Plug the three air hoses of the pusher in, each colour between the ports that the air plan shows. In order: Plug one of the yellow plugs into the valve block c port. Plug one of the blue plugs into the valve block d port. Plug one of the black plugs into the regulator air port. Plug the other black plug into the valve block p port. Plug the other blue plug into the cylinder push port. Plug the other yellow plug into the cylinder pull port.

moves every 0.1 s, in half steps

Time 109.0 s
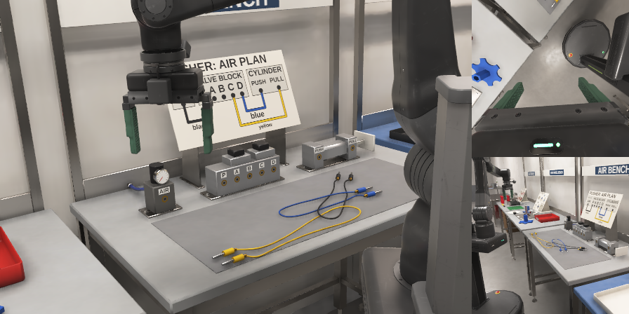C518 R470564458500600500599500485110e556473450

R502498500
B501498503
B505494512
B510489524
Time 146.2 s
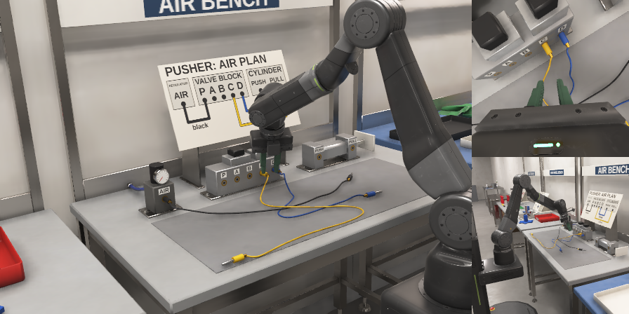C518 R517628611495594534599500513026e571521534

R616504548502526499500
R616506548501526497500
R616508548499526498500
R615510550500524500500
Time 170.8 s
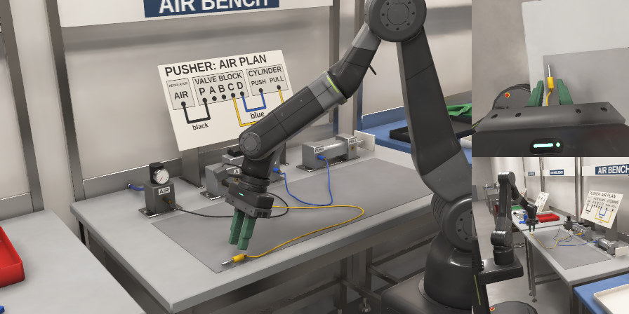C518 R493639517471594481445500584026e571516506

R503532501
R503528501
R503522501
R503516501
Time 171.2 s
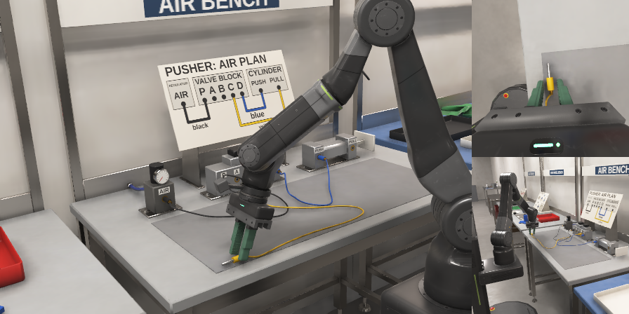C518 R493645517471594481445500584026e566518506

R503512501
hold
hold
R503498501500502500474
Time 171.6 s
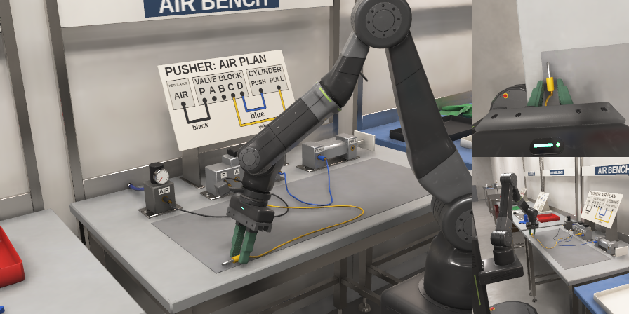C518 R493646517471594481446500584026e565519506

hold
hold
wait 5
R503500501
R504500502
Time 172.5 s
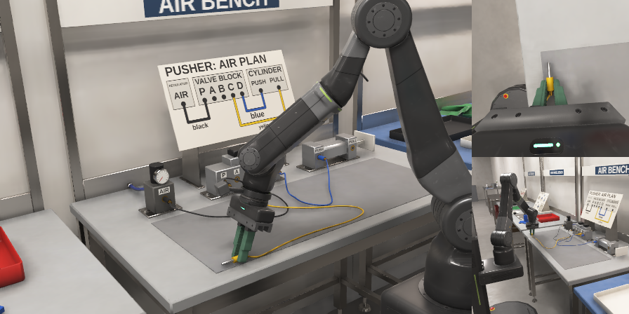C518 R493646517471594481446500584013e565518506

hold
hold
hold
R513480515
R526460533500502500500
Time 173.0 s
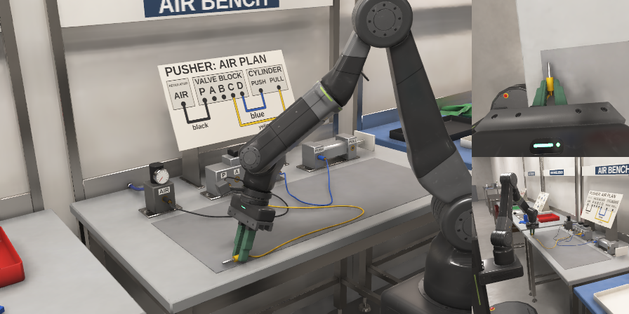C518 R494645518471594481446500584013e567518507

R543454558500510500500
R559462578500516500500
R570470590500520500500
R573476595502524499500
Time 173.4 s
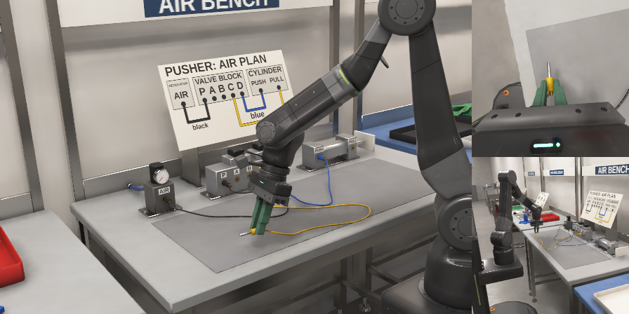C518 R504637532469594483453500588013e580513511

R574482597502528499500
R573486595502528499500
R575488594502530499500
R575490594502532499500
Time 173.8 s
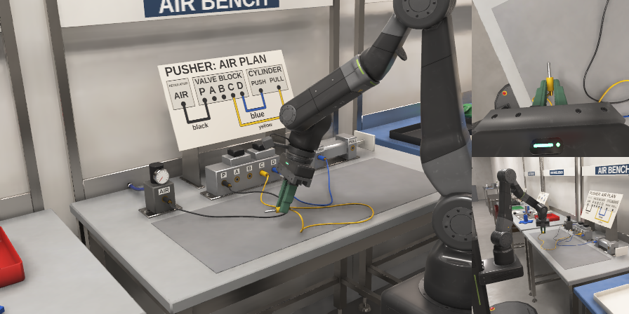C518 R520633553467594490472500596013e589511514

R576492596502534499500
R576494596502536499500
R575494594502536499500
R575494594502536499500
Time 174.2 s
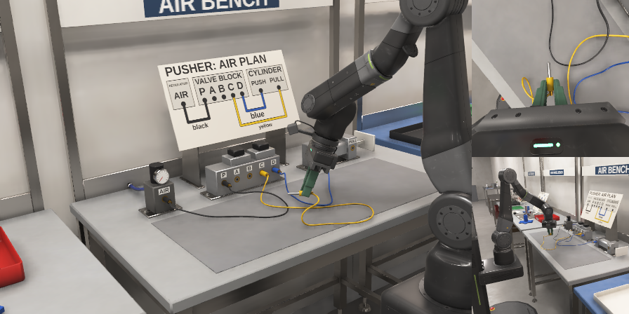C518 R539631576465594500502500600013e594511518

R573496595502538499500
R574498597500538500500
R574498597500536500500
R573498598502536499500
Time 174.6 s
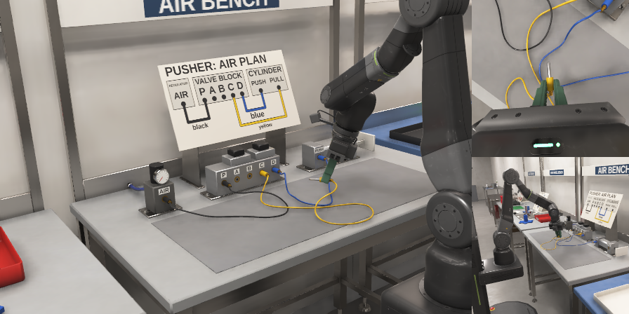C518 R555630597466594509529501596013e596512526

R572498596501538497500
R572500596501538497500
R571502599502536499500
R569502600502534499500
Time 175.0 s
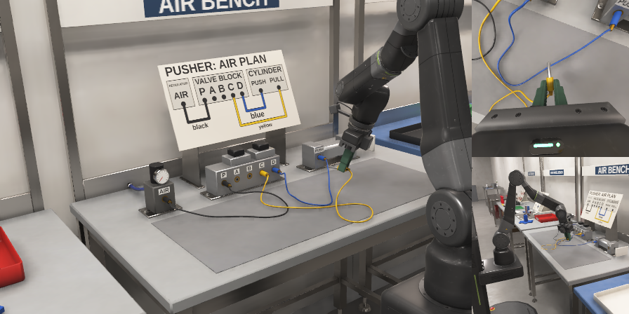C518 R571630618471594518554501584013e597515537

R569502600502532499500
R568504601502532499500
R564506604502530499500
R563508605502528499500
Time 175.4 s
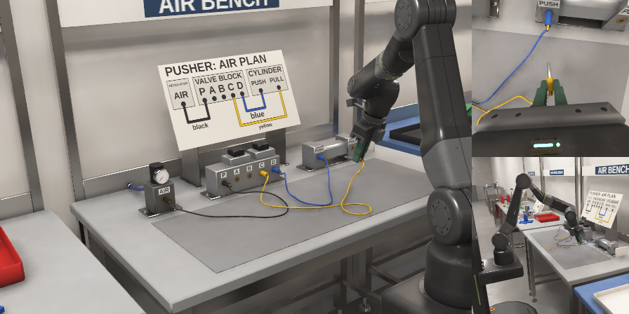C518 R586631640476594524572500569013e600521551

R558510606503524501500
R553512604503520501500
R543514594502516499500
R531514580500512500500
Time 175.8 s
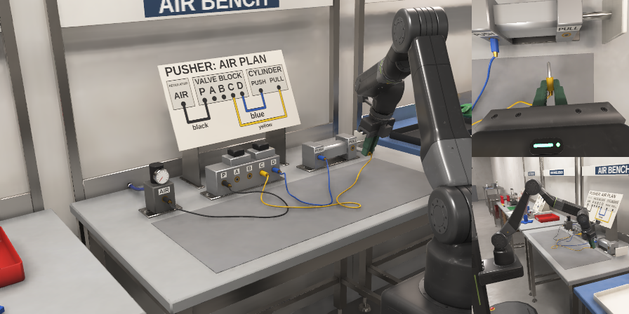C518 R598634663480594527582500557013e603531567

R516512562
R505510543
R501504519502500499500
R501500504
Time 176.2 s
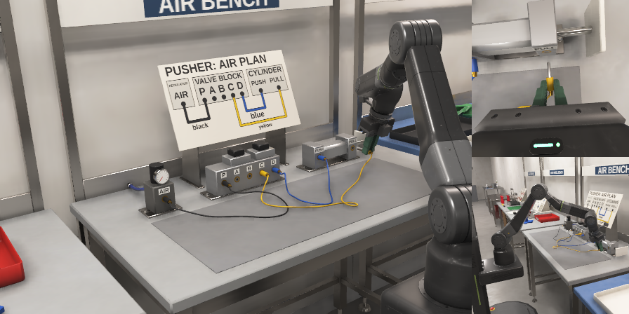C518 R600637673481594528584501555013e603537575

hold
hold
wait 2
R497496495
hold
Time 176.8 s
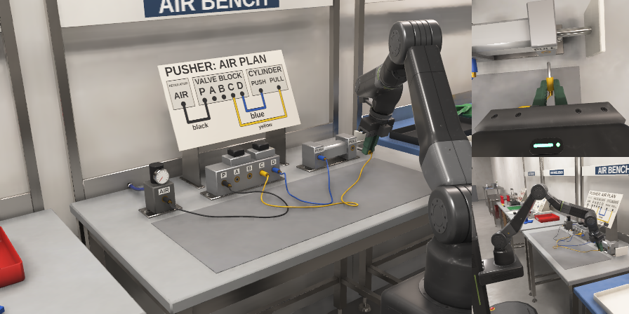C518 R600637673481594528584500555013e603537574

R498498497
hold
hold
R493498505
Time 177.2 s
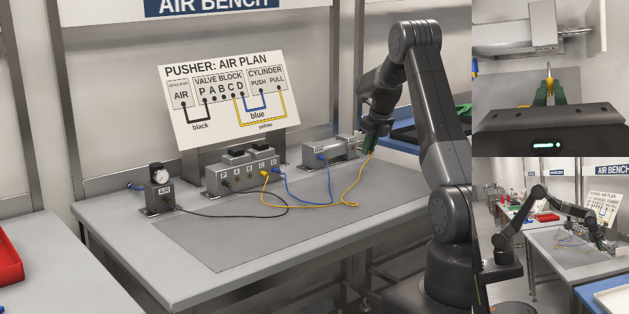C518 R600637673481594528584500555013e603537574

R488500511
R487500514
R489498512
R489496512
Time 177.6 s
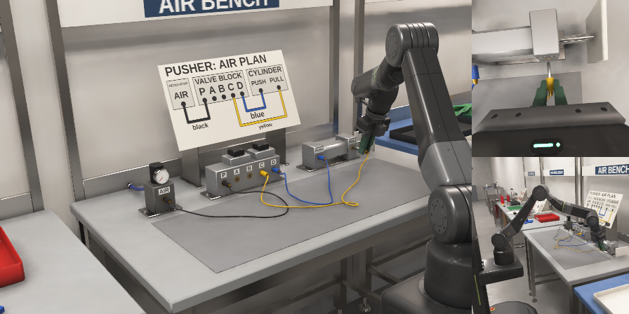C518 R598637676481594528584500555013e602540577

R489498512
R490498514
R487498516
R485498517
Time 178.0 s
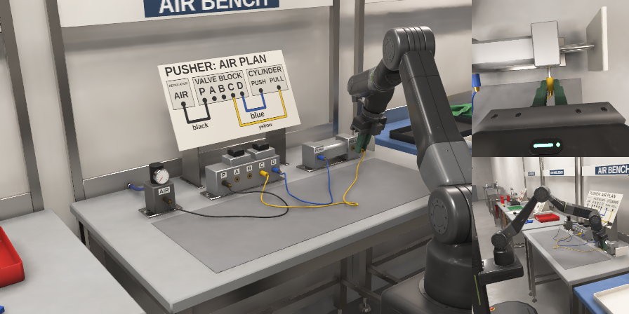C518 R595637679481594528584500555013e601542579

R485498520503500501500
R488498518
R485498520
R487498516
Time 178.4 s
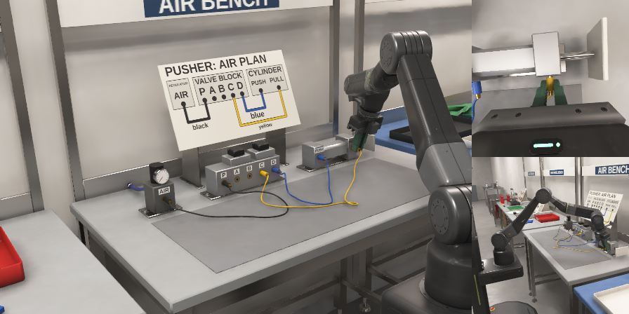C518 R593637682481594528583500555013e600545581

R491498511
hold
hold
R497498502
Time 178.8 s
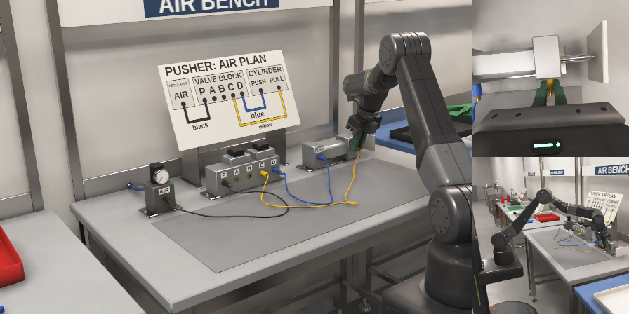C518 R593637683481594528583500555013e599545581

R501498497
R502498496
hold
R499498496
hold
R499498496500500500513
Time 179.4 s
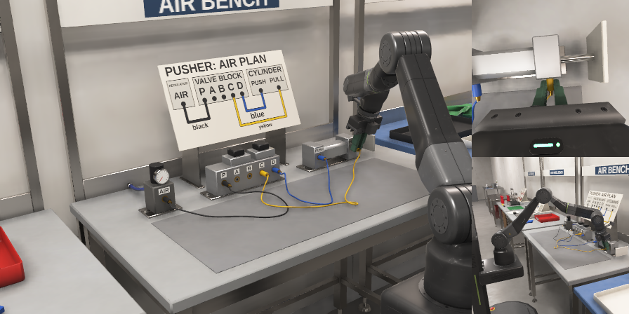C518 R593637683481594529584500555013e600544581

hold
hold
hold
hold
hold
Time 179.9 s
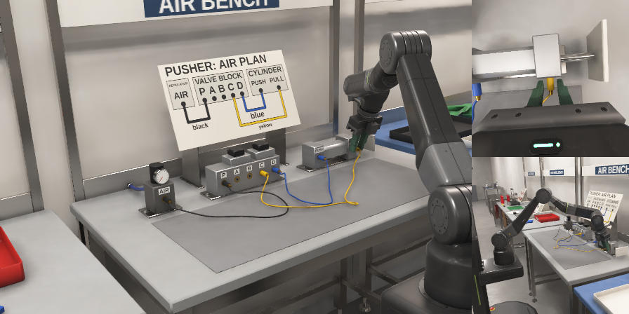C518 R593637683481594529584500555026e600544581

R506474491
R512450479
R521426464
R530416452
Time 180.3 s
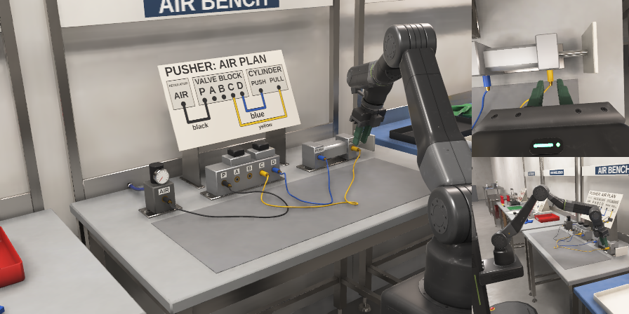C518 R596628678481594529584500555026e601538575

R538412442
R539420437
R537432441
R534446447
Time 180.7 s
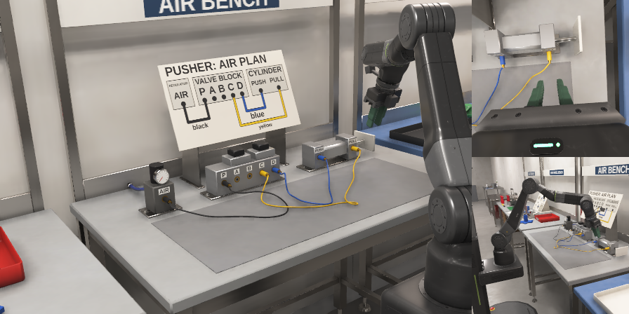C518 R604611666481594529584500555026e606526561

R525462459
R517474471
R509486484
R503494493
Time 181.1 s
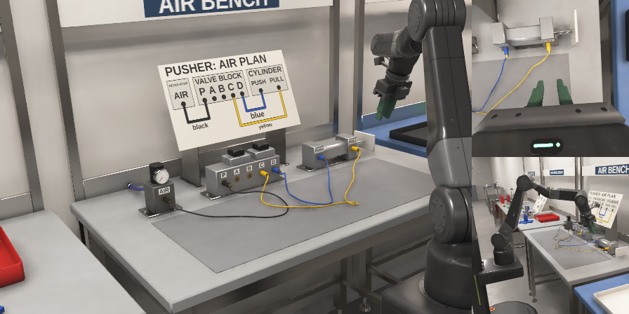C518 R608605660481594529584500555026e608523554

hold
hold
hold
hold
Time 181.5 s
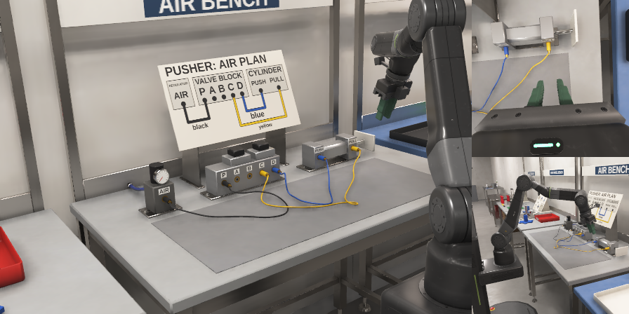C518 R608605660481594529584500555026e608522554

hold
hold
hold
hold
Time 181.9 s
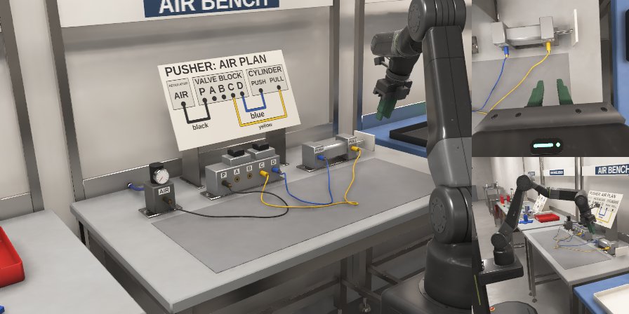C518 R608605660481594529584500555026e608523554

done
